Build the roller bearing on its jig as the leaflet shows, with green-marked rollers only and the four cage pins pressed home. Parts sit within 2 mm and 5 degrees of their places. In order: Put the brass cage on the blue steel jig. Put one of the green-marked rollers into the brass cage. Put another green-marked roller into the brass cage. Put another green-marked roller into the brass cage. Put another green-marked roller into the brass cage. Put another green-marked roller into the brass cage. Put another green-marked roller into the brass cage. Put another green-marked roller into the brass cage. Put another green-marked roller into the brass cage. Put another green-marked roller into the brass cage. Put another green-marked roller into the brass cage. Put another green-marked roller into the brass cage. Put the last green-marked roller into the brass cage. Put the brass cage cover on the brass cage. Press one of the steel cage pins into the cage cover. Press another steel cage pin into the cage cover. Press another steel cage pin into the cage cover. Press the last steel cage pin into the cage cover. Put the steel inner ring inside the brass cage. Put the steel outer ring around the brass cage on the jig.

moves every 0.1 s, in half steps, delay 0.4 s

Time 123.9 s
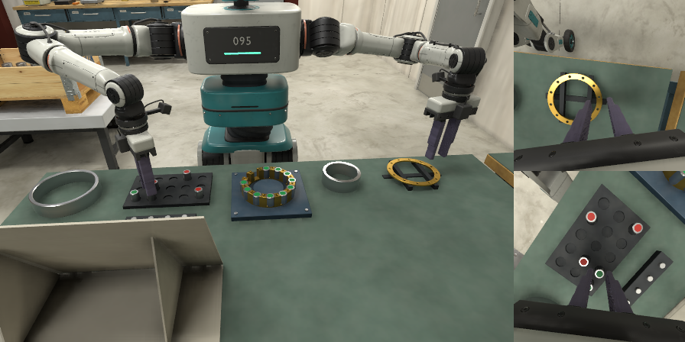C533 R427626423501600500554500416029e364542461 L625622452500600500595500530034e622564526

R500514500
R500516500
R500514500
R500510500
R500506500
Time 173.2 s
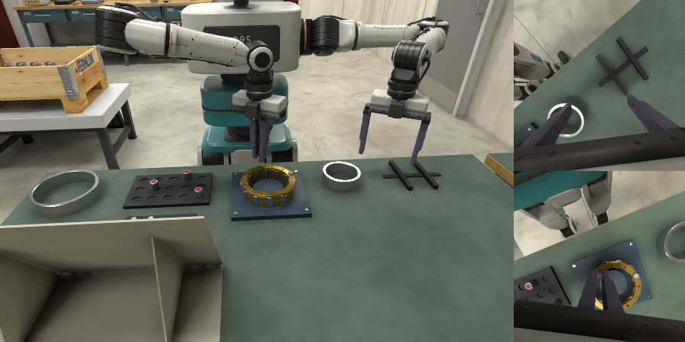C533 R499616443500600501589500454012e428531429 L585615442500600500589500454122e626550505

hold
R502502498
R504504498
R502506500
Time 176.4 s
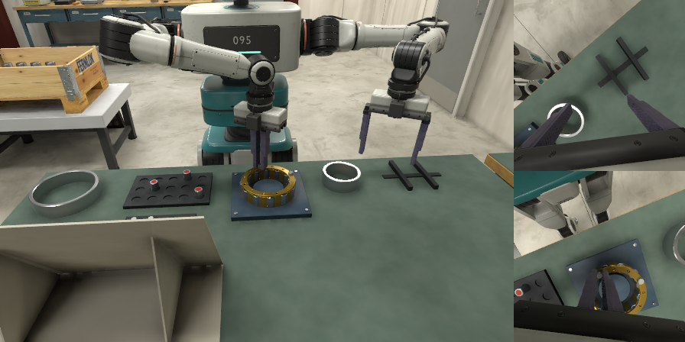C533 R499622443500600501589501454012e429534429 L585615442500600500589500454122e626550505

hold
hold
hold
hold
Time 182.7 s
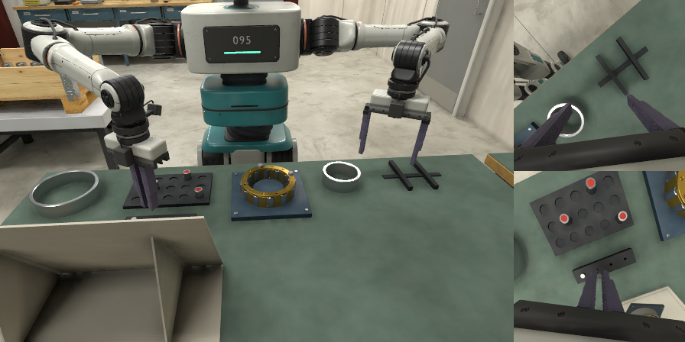C533 R438616399500600500589500454012e380537445 L585615442500600500589500454122e626550505

R588496519
R588496517
R588496517
R588496517
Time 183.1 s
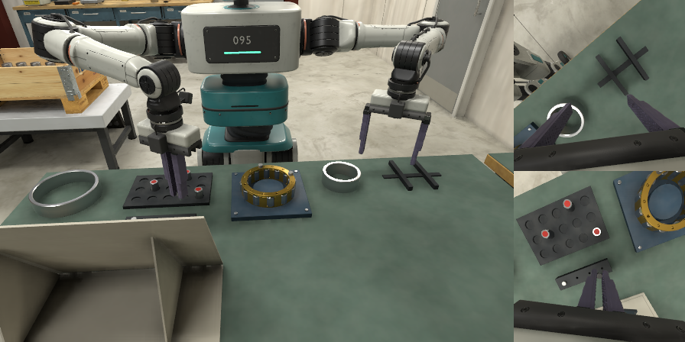C533 R457614402500600500589501454012e392534437 L585615442500600500589500454122e626550505

R588496517e572492483
R588496517
R590494517
R588496519
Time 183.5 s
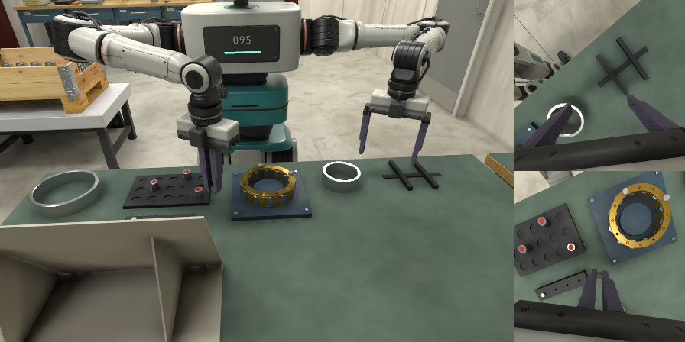C533 R479613406500600500589501454012e408534431 L585615442500600500589500454122e626550505

R580496519
R568496515500500498500
R550504511
R534512506
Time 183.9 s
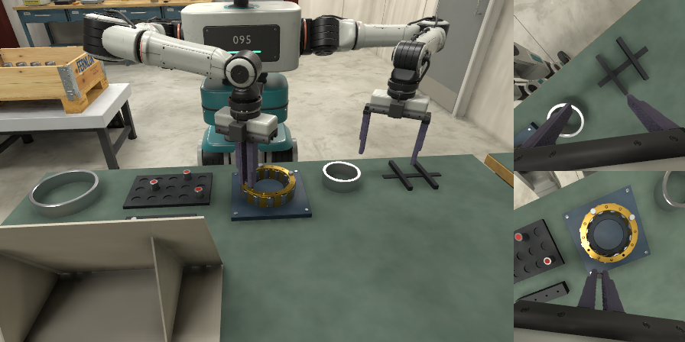C533 R499612410499600500589501454012e425533429 L585616442500600500589500454122e626550505

R516520502
R504524500
R500522500
R502516500
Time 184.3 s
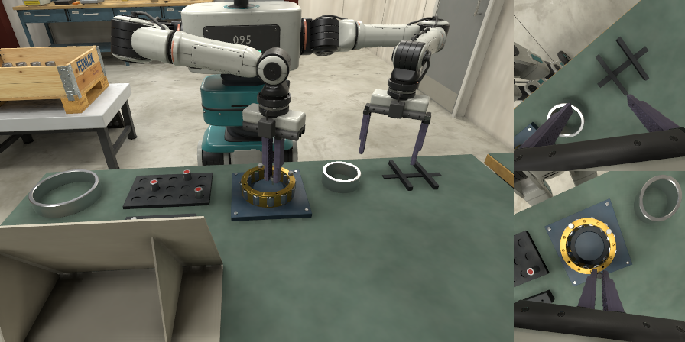C533 R508613412500600501589500454012e436535429 L585616442500600500589500454122e626550505

R502508500
hold
hold
R498502500
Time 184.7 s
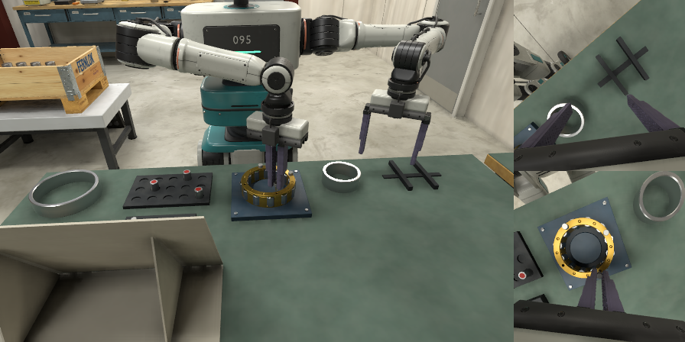C533 R509617412500600501589500454012e437537429 L585615442500600500589500454122e626550505

R500504502
R500504500
R500506500
R500508500
R500508500
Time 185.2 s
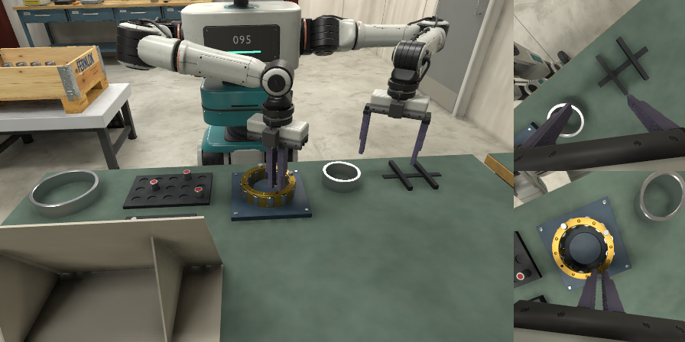C533 R509618412500600500589500454012e437537429 L585616442500600500589500454122e626550505

R500510500
R500510500
R500512500
R498514500
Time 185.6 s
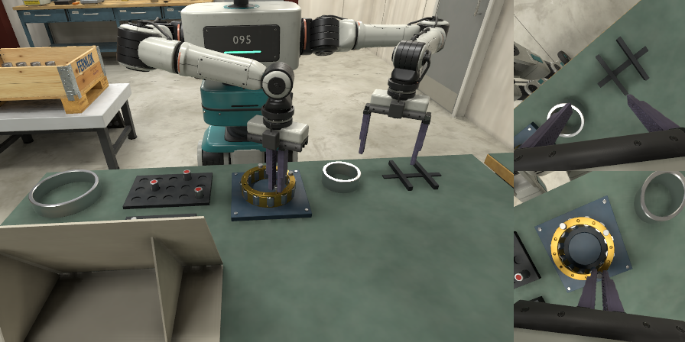C533 R509619412501600500589500454012e437538429 L585616442500600500589500454122e626550505

R498514500
R500514500
R500516500
R500518500
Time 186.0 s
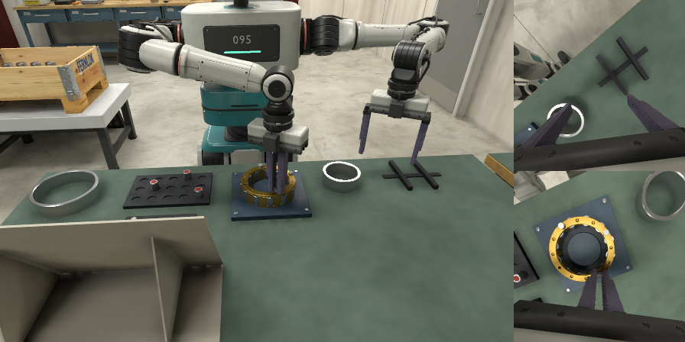C533 R509621412501600500589500454012e437539428 L585615442500600500589500454122e626550505

R500518500
R500514500
hold
hold
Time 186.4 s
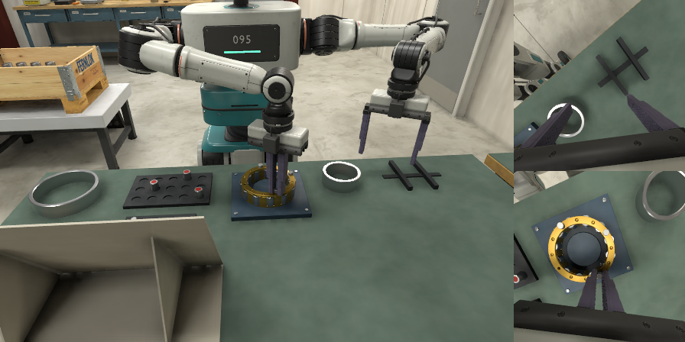C533 R509622412500600500589500454012e437540428 L585615442500600500589500454122e626550505

R500510500
R500506500
R500504500
R500500500
R500498500
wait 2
R500498500500500500515
R500498500500500500510
hold
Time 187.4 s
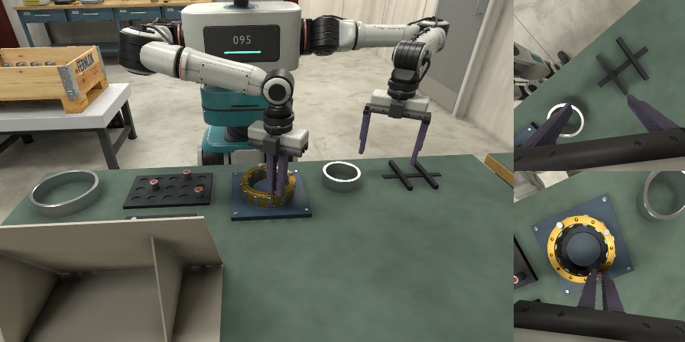C533 R509622412500600500589500454012e437540428 L585615442500600500589500454122e626550505

hold
hold
hold
hold
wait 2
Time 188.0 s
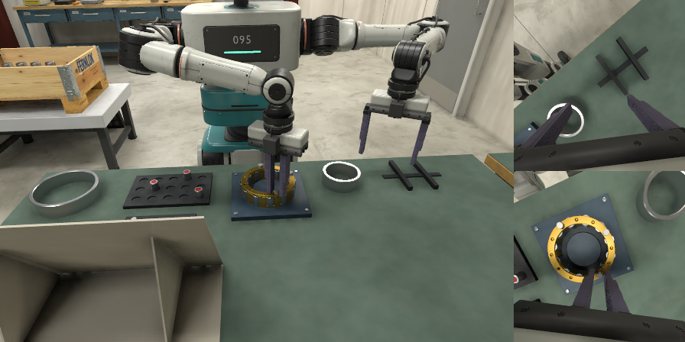C533 R509622412500600500589500454022e437540428 L585615442500600500589500454122e626550505

hold
R500496500
R498488500
R496474500
R490460500
R468464494
R440480487e444480499
R420496485
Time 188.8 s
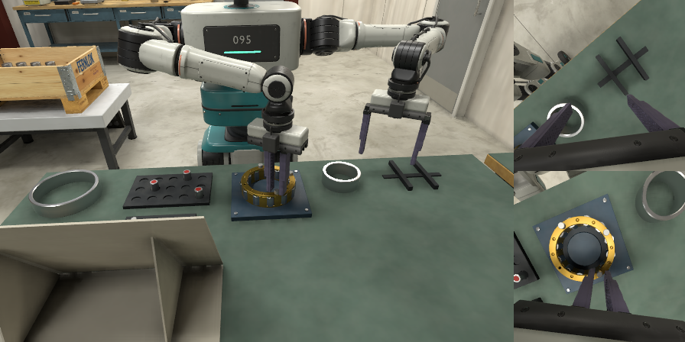C533 R509619412500600500589500454022e437538429 L585616442500600500589500454122e626550505

R412502483
R410502483
R412504483
R412504483
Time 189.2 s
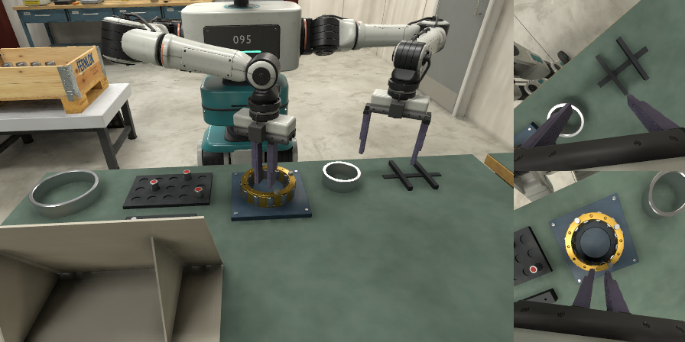C533 R497614410501600500589499454022e425534429 L585615442500600500589500454122e626550505

R412504483
R412502483e432496523
R410502485
R412502485
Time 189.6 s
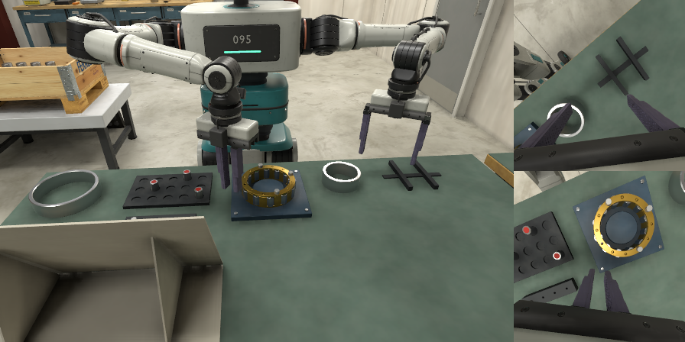C533 R477615407501600500589499454022e407534431 L585616442500600500589500454122e626550505

R412504485
R412504485
R412504483
R414504483
